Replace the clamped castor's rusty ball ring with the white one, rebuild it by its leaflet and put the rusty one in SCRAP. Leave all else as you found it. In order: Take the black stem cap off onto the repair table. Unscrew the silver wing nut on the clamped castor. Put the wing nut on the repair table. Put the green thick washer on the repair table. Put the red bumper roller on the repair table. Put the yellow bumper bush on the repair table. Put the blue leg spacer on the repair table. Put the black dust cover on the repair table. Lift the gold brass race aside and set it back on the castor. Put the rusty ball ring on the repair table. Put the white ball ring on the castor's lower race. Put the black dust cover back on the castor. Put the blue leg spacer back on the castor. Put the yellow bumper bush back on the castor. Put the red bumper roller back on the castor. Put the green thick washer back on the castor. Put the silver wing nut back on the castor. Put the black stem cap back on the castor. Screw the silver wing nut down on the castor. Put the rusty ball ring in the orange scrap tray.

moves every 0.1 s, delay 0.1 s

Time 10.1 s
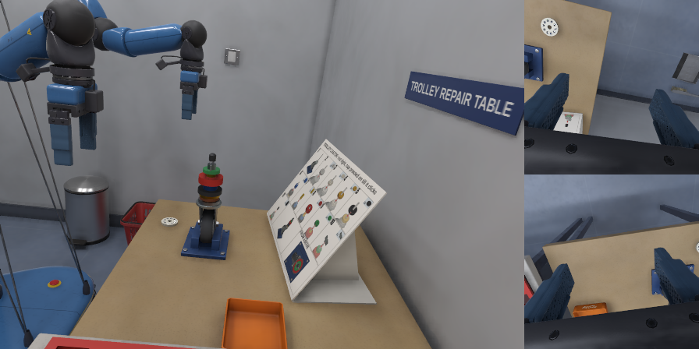C520 R420558414500600500495500600094e353522451 L451555526500600500495500600094e376505553

hold
B501498501
B504491502
B508482505
B511473507
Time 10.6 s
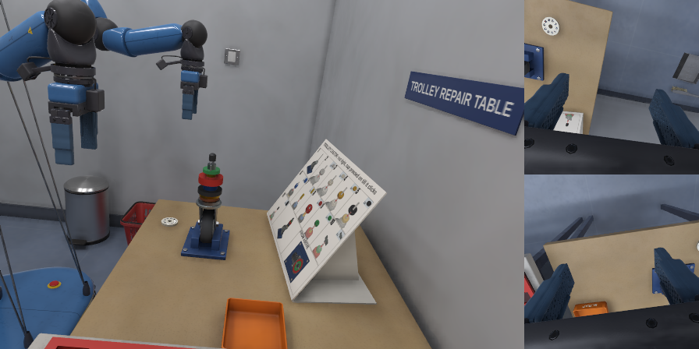C520 R421557413500600499495501600094e354522449 L452555525500600500495500600094e377505552

B515465509
B518458511
B521452513
B523447514
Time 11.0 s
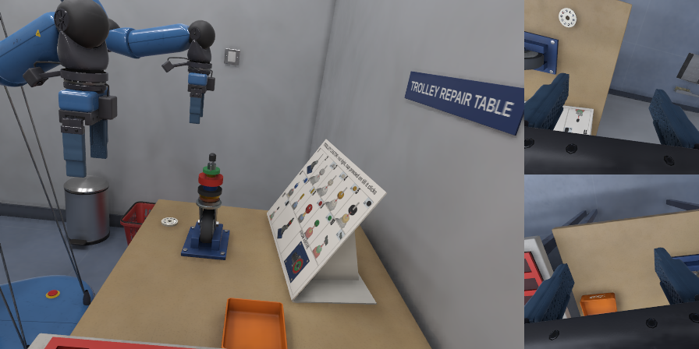C520 R433558400500600500492500600094e363522436 L460555513500600500492500600094e383505540

B525443515
B526441516
B527439517
B527439516
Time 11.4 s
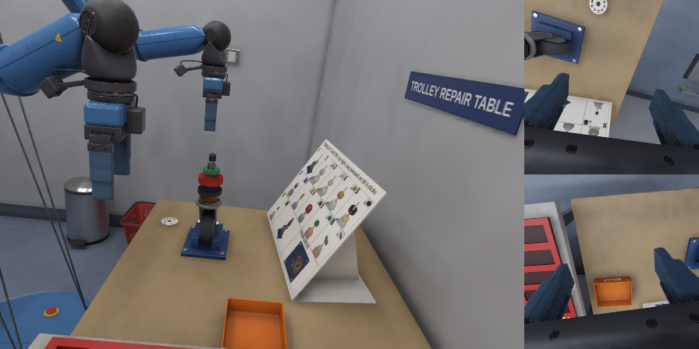C520 R451558381500600500487500599094e379522415 L473555496500600500487500599094e394505519

B527440516
B526442516
B524445515
B522450513
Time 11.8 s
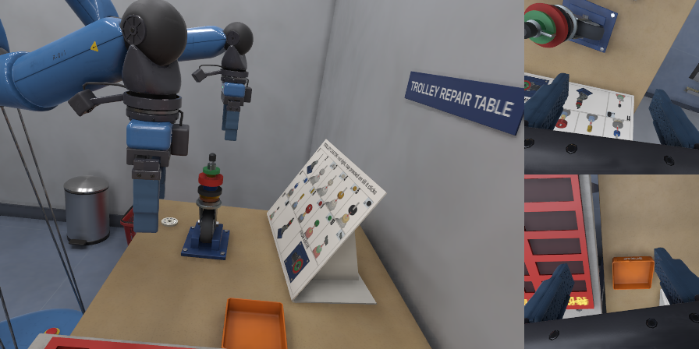C520 R471558363499600500482500598094e397522393 L487555478500600500482500598094e408505498

B519456511
B516463510
B512471508
B509479506
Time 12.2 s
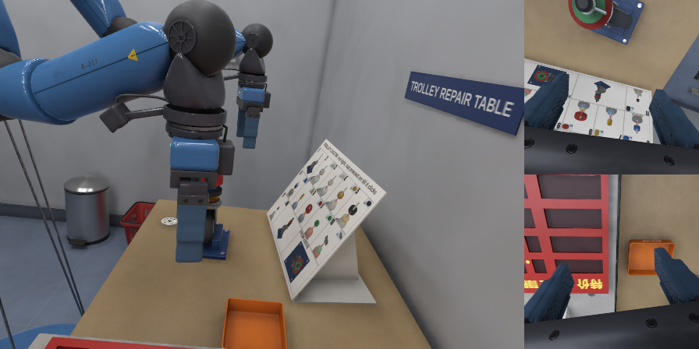C520 R486559351499600500479500598094e412522377 L498555466500600500479500598094e418505482

B505488503
hold
hold
hold
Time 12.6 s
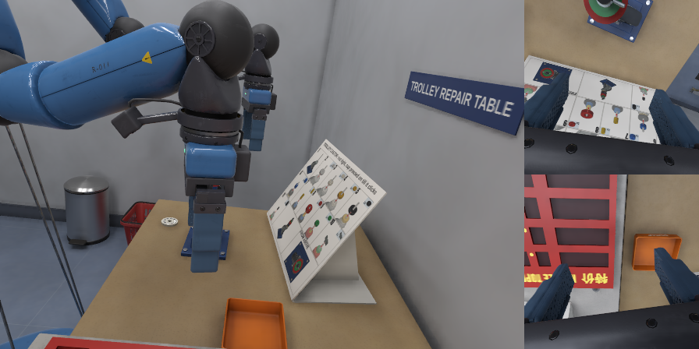C520 R489558348499600500478500598094e416522373 L500555464500600500478500598094e421505478

R499499501
hold
L501500498
hold
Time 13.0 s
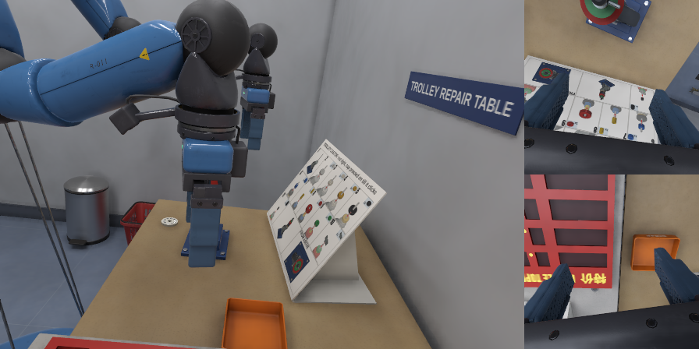C520 R488558349500600500478500598094e416522373 L500555464500600500478500598094e421505478

hold
hold
R500500511499500499460 L496499499497492498460
R502501522499500498460 L493499497494483497460
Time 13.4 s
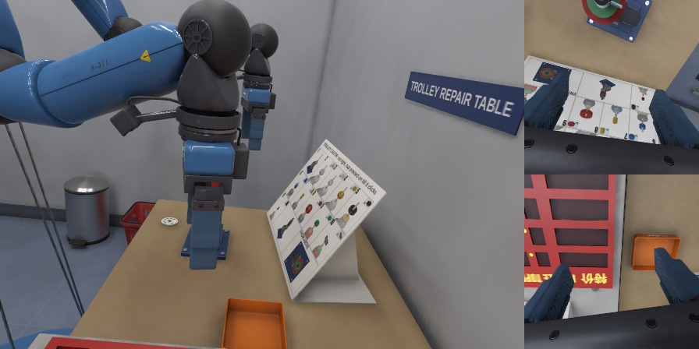C520 R489558349500600500478500598094e416522373 L500555464501600500476501597094e421505478

R503503534500500498460 L489500496491474496460
R504504543 L487500495488466495460
R504504548501500501464 L486500494485463496471
R505504549 L486499494484464498500
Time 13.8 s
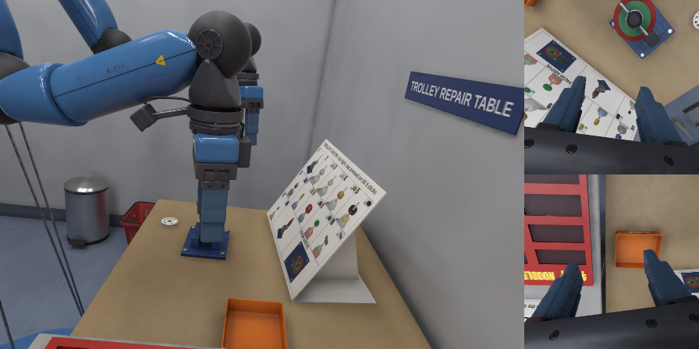C520 R490560365502600499478501598064e413524378 L495555462511599487438517577051e413512481

R505504549500499501500 L486499494483464500500
R505504549 L487499494482465501500
R506503548 L487499494480466503500
R506504547 L486499493479466504500
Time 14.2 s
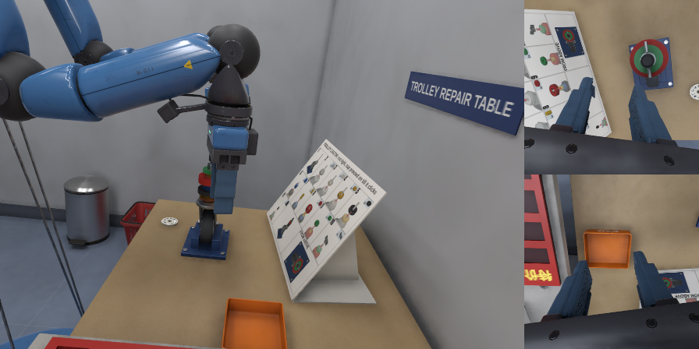C520 R492562387500600499477501597050e414524384 L489554459523593470409532527044e400520484

R505505547 L486498493479467506500
R504505546 L486497493478468508500
R504503537501500500500 L485498494481468511500
R502501526 L484499496485470514500
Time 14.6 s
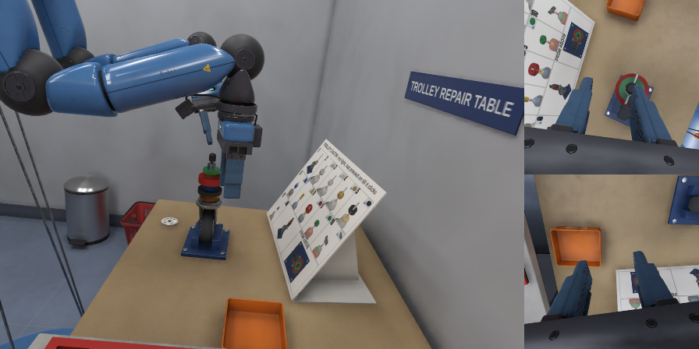C520 R493564407500600499477501597050e416523390 L482553456534583456407522469044e387525487

R500501513 L487499496489476512500
R500500504 L490500497493483509500
L495500498496491505500
hold
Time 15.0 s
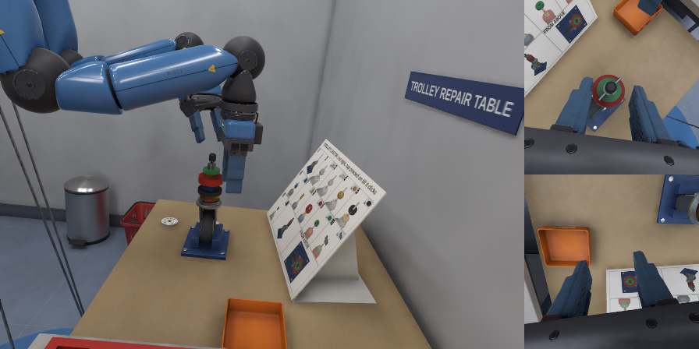C520 R493564413500600499477501597050e418522393 L477553454536582455421501439044e380527487

L500500500
hold
L500501500500500500484
L502509498
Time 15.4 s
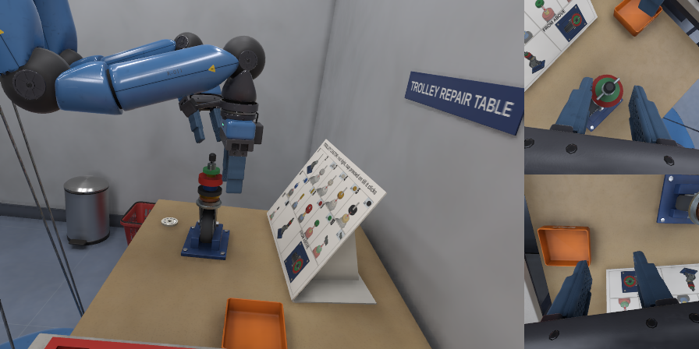C520 R494564412500600500477500597050e418522393 L477553454536582455421500438044e380527487

L504517496501501501500
L505519494
L506516492500500500460
L505511494
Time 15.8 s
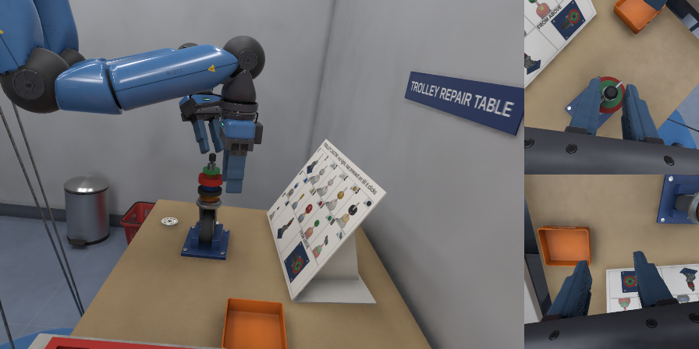C520 R493564412500600500477500597050e418522393 L479560452534582455421500439021e381527487

L503505497
hold
hold
hold
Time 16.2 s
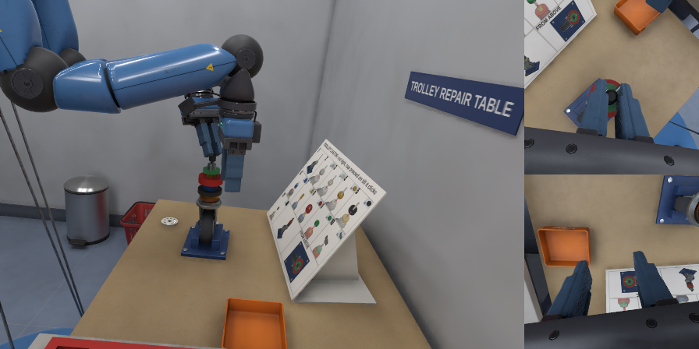C520 R493564413500600500477500597050e418522393 L480561452535582455421500439015e382526486

hold
hold
hold
R502501504 L503502498
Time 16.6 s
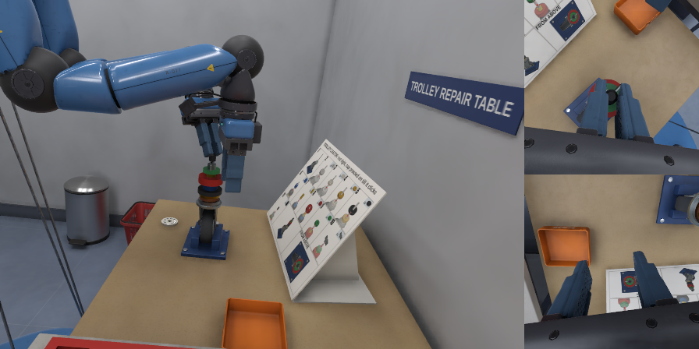C520 R493564413500600500477500597050e418522393 L480561451535582455421500439015e382526486

R502501510 L503498498
R501500519 L502490498
R499499528 L501482500
R497499533 L495484508
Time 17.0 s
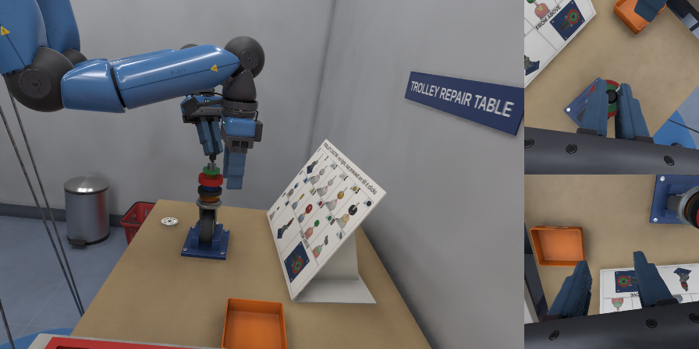C520 R493564419500600500477500597050e418522394 L480559451534583455421499439015e382526486

R496500535 L488494518
R496500536 L482499529
R496499537 L478500537
R496500535 L477501541
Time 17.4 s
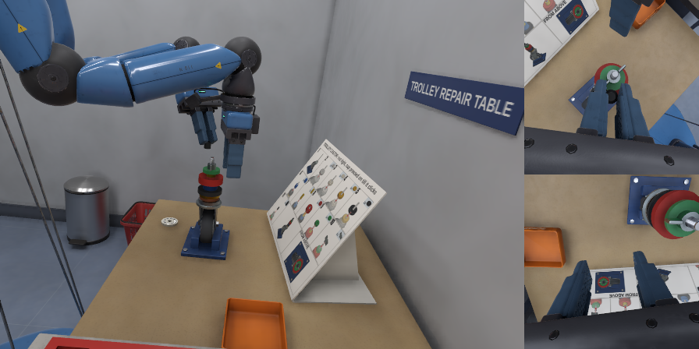C520 R491564434500600499477501597050e420520400 L474556461535582455421500439015e378527488

R496501530 L478501542
R497501521 L478501541
R498500513 L478500537
L481500528
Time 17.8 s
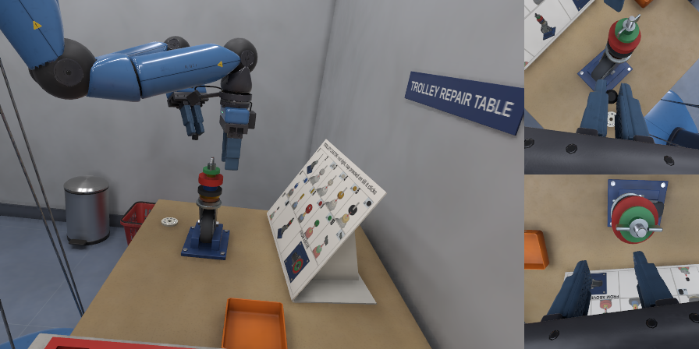C520 R490564447500600499477501597050e422518406 L462556481535582454421500439015e366529490

R499500501 L486501518
L493500509
hold
hold
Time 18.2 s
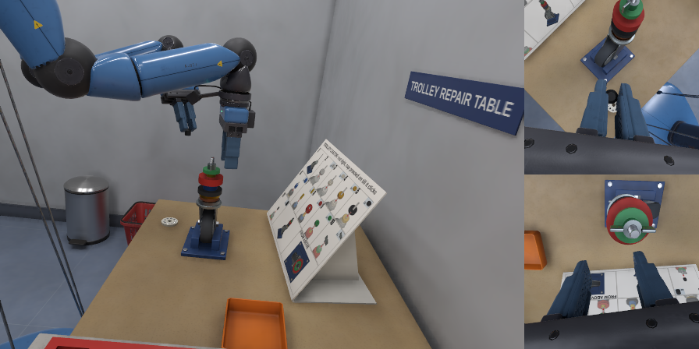C520 R489564447500600500477500597050e422518406 L458556486535582455421500439015e364529490

hold
R499507499 L499510502
R497513500 L498521505
R491510507 L496534509
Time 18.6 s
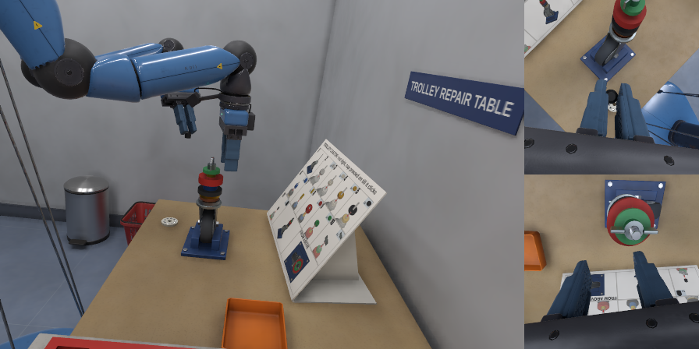C520 R489567447500600500477500597050e421518406 L458560486535582455421500439015e364529490

R483504513 L495544512
R470501506 L495549512
R462501494500500501500 L495550512
R467501484 L494550512
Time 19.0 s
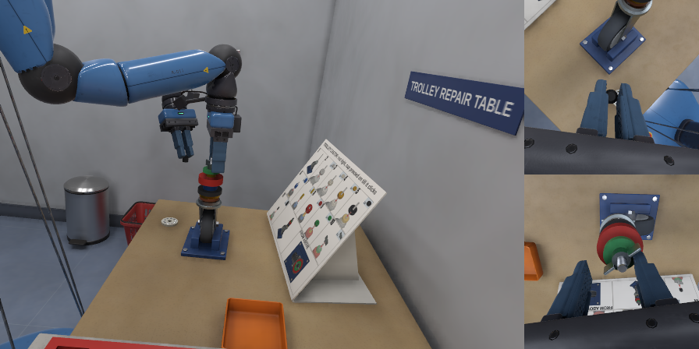C520 R480568449500600500478500597050e416520405 L456579491534582454421499439015e362529489

R482500477 L494549513
R501500476 L495549513
R516501479 L496550513
R532500490 L497550511
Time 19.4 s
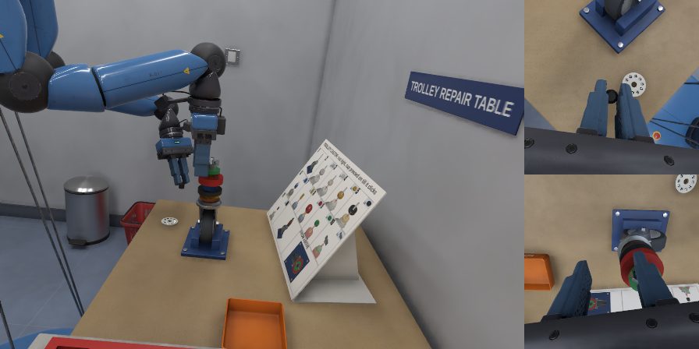C520 R475569440499600500477500597050e408524399 L454602497535582454421499439015e365529491

R541499503 L498546508
R532499516 L498533504
R515499523 L499519502501499500515
R498499524 L498509500501500500514
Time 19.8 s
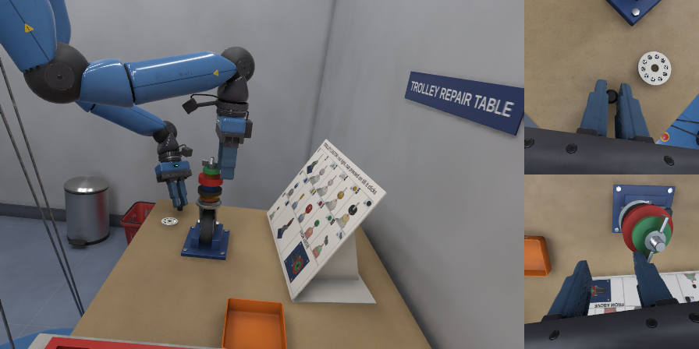C520 R489569445498600499477500597049e421518405 L453620499535582455421500439015e373528495

R484498520 L498503499
R468499509 L499501499500500500500
R459499496
R466500484
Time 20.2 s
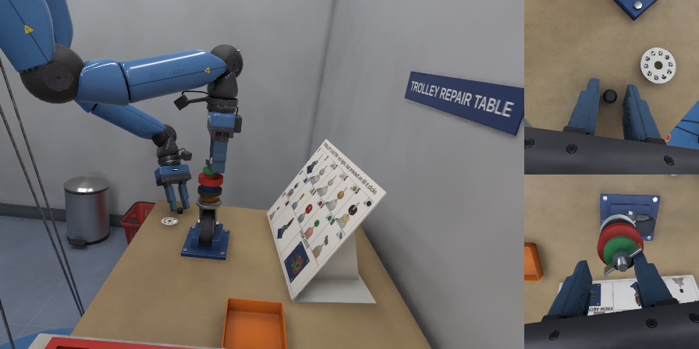C520 R480568449500600499478500597050e416520405 L453621499535582455421500439029e374528496

R482500477
R501500476 L499498500
R516500479 L500495500
R531501491 L501485499
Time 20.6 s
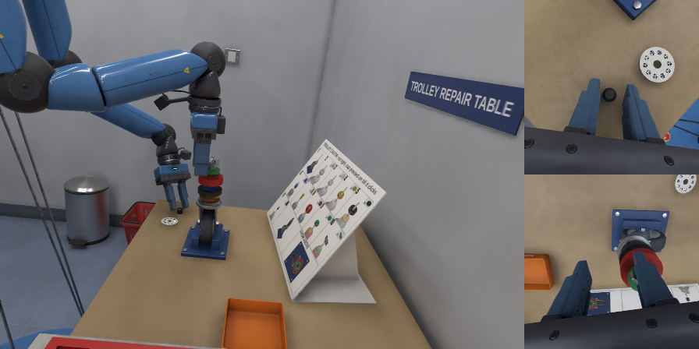C520 R475568441499600500477500597050e408524399 L452620499535582455421500439029e374528496

R540501504 L502472496500500500523
R532499516 L504460492
R515498523 L505452486
R497499523 L504450481
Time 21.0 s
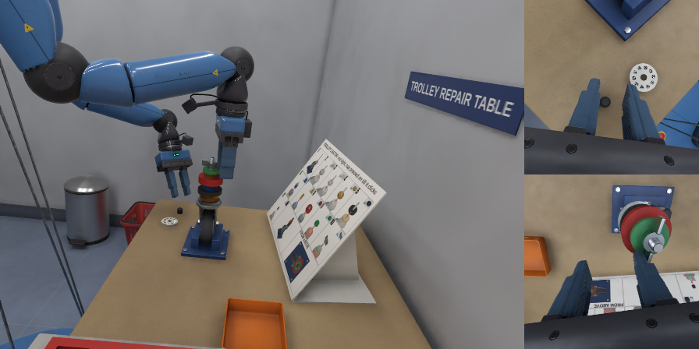C520 R488569444498600499477500597049e419519404 L454606497535582455421500439029e367529492

R484499519 L504450478
R469499508 L504451477
R460499497 L505451477
R467500485 L506451478
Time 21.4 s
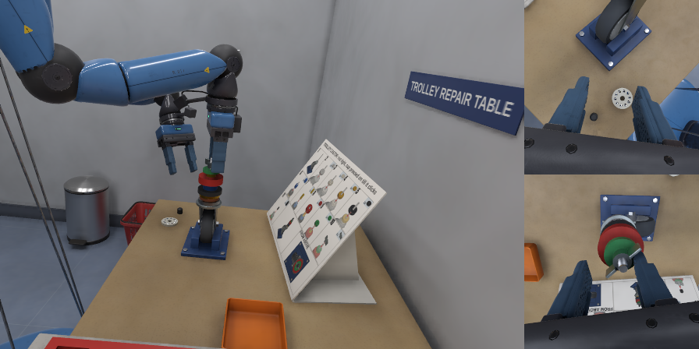C520 R480568449500600500478500597050e416520405 L456585488535582456421500438052e361529489

R483500477 L506453478
R501500476 L505462482
R516500479 L503474487
R531500490 L502487493
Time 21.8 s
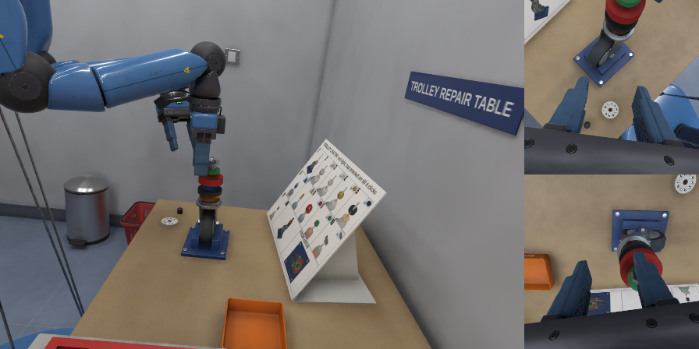C520 R475568441499600500477500597050e408524399 L458566479535582456421501438052e360529489

R540500504
R532499516
R515498523 L501500501
R498498524
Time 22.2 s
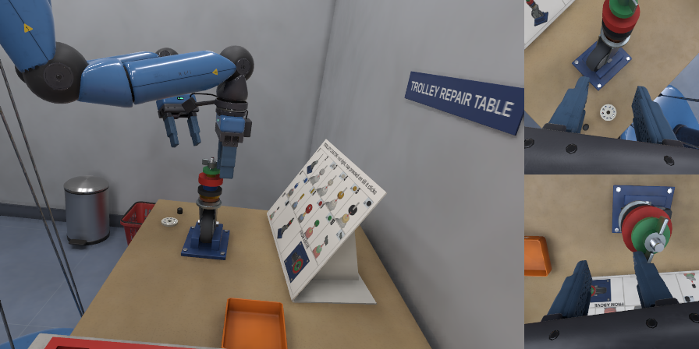C520 R488568443499600499477500597049e419519403 L459565478535582455421500439052e361529489

R484498520
R468498508
R458498495
R465499484
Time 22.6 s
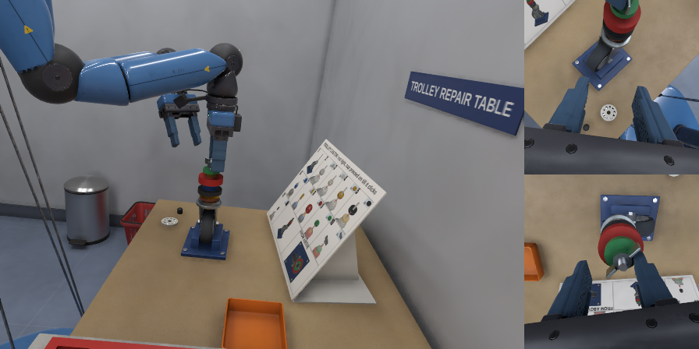C520 R479568449499600500477500597050e416520405 L459565478535582455421500439052e361529489

R482500478
R500501476
R515501479
R531500491
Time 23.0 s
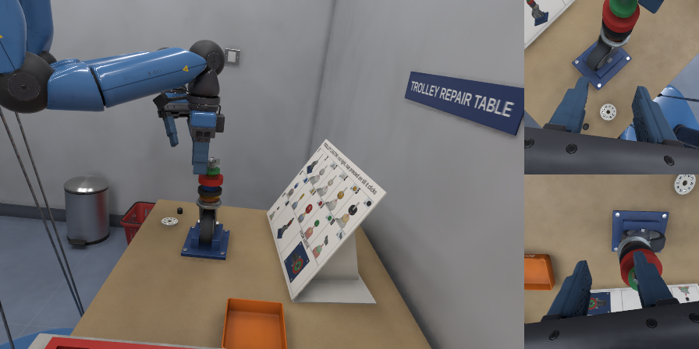C520 R474567440499600500477500597050e408524399 L458564478535582455421500439052e361529489

R540499505
R532499518
R516500525
R498500525
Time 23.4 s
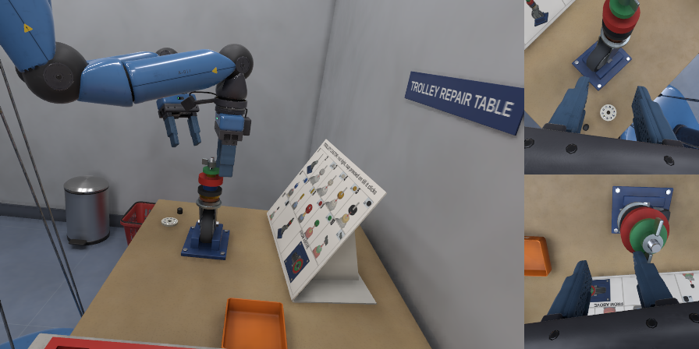C520 R488568444498600499477500597049e419519404 L459565478535582455421500439052e361529489

R485499520
R470500509
R460500497
R467500487
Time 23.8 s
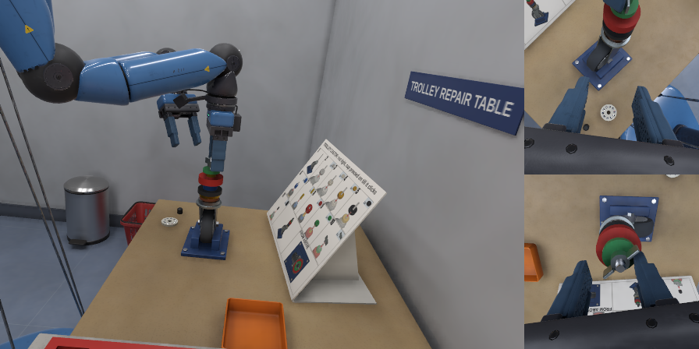C520 R479568450499600499477501597050e416520406 L459565478535582455421500439052e361529489

R484500485500500500460
R507500502500500500460
R522500521500500500460
R518500520
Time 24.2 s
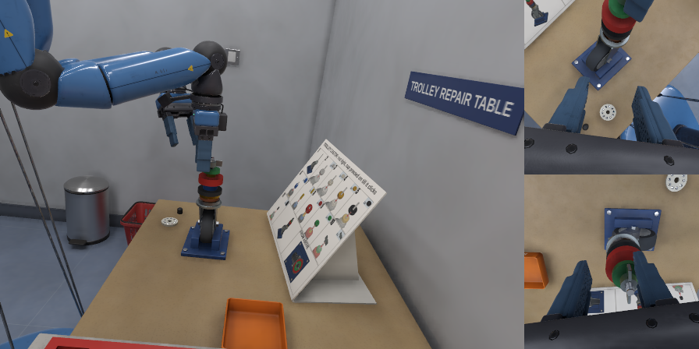C520 R476568448500600500477500597050e410523402 L458564478535582455421500439052e361529489

R506500508500500500460
R500499501500500500469
hold
hold
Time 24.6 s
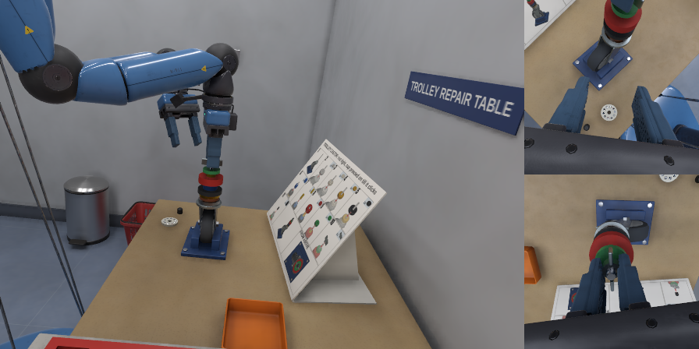C520 R479568452499600499477501597018e415520406 L459565479535582455421500439052e361529489

hold
hold
hold
R499499499
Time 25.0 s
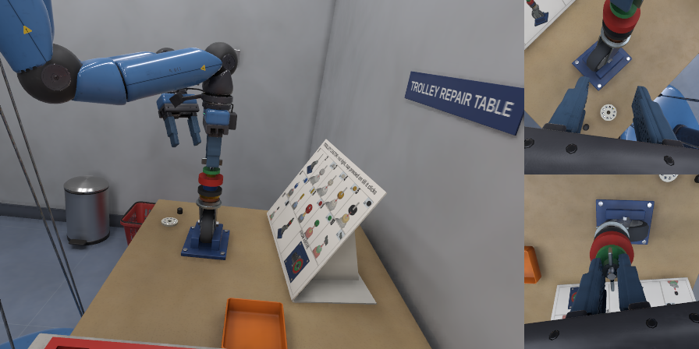C520 R479568452499600499477501597018e415520406 L459565478535582455421500439052e361529489

R499498499
hold
hold
R500489500 L501500498
R501480500 L502500497
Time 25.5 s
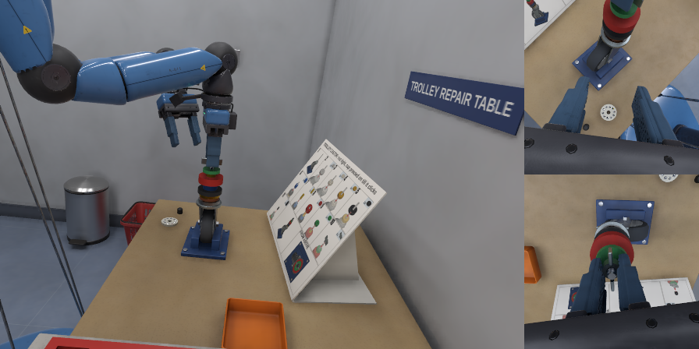C520 R479567452499600499477500597018e415520406 L459565478535582455421500439052e361529489

R500479500 L503500495
R499485497 L505500492
R501493489500501500500 L508500490
R504500478500502500500 L509500487
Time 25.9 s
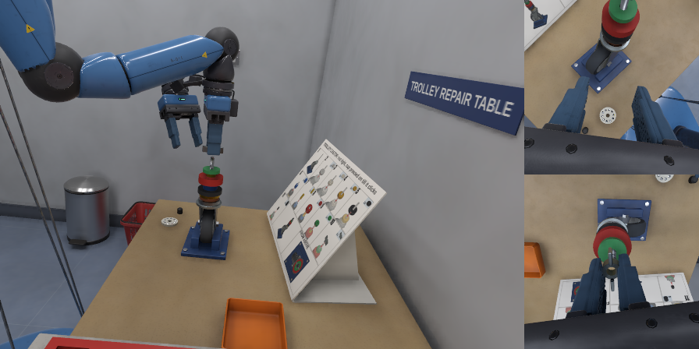C520 R479560452500600499477501597018e416520407 L460565476535582455421500439052e362529489

R506506464500503500500 L511501485
R507513456500503500500 L512501484
R505528463500503500500 L512501483
R503541476500504500500 L511501483
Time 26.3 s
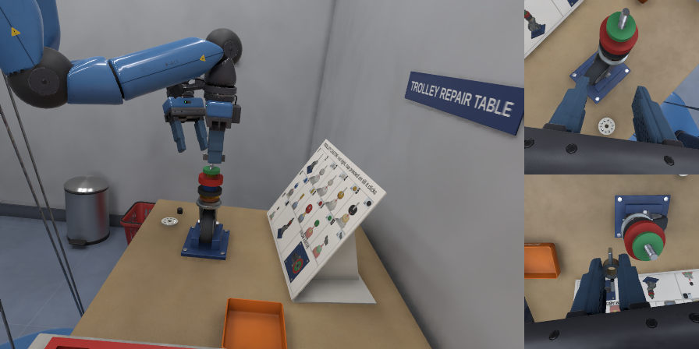C520 R482562438499600500481500598018e414522400 L465565470535582455421500439052e366529489

R502548486500504500500 L511502485
R501551491500504499500 L511502486
R501553493500504499500 L511502486
R501555492500504499500 L512501485
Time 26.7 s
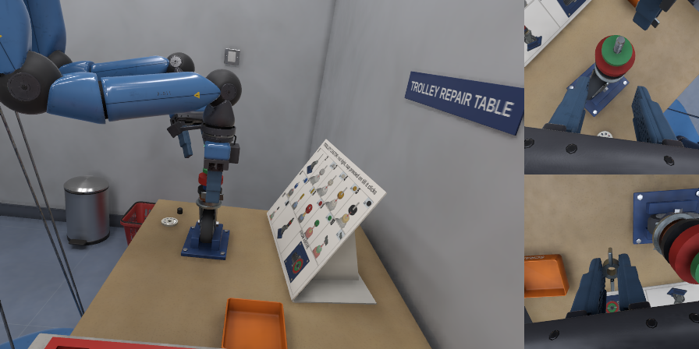C520 R483583430499600500487500599018e411524396 L471566463535582455421500439052e371528489

R502554489500504499500 L512502484
R502553488500503499500 L511502484
R502551491500503500500 L509501486
R502548494 L508501489
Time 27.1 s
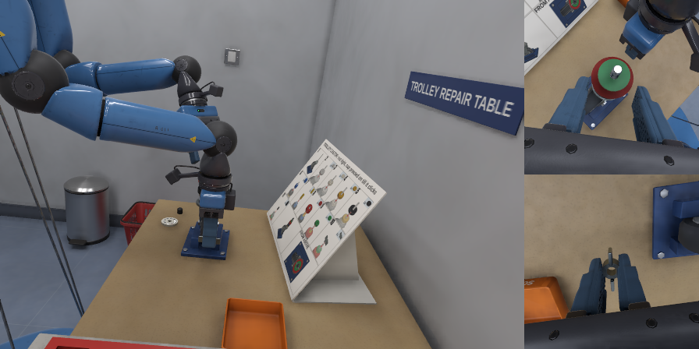C520 R484607425499600500493500600018e414523396 L476567456535582455421500439052e377527488

R502535497500501499500 L506501492
R501521500500501499516 L504502493
R500510501 L504502494
R499504501 L503502495500500500460
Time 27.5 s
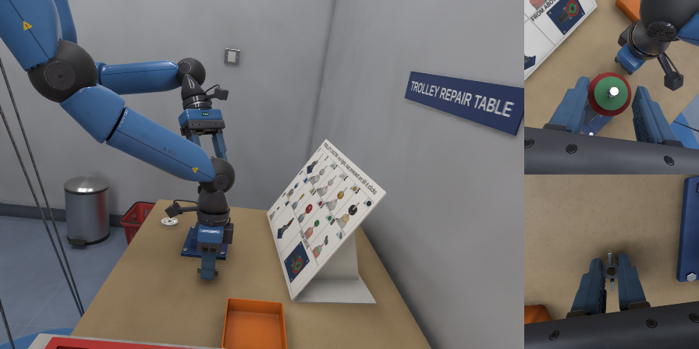C520 R485623423499600500495500600018e424518400 L479568452535582455421500439052e380527487

L502502496500500500460
R500500500 L501502498500500500460
L501502499
L500501500500500500460
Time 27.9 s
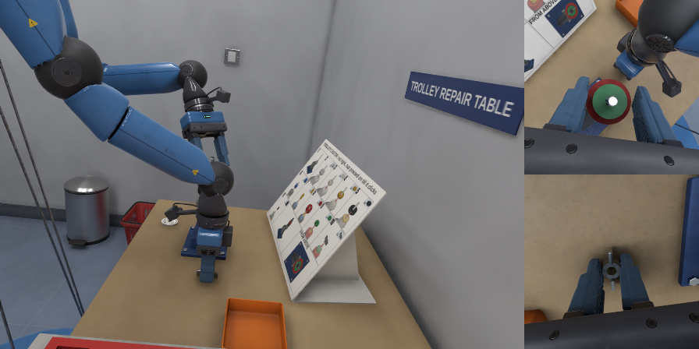C520 R485624423499600500495500600029e426517400 L480569450535582455421500439048e381526486

R500499500 L500500500500500500490
R500497500 L500500500500500500490
R500490500 L500499500500500500490
R500483500
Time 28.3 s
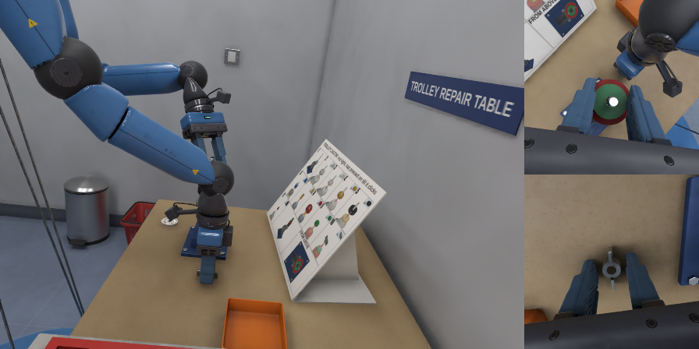C520 R485624423499600500495500600034e425517400 L481569450535582455421500439037e381526486

R500481499 L500498500
R500484499 L500496500
R500491500 L500488500
L499479500
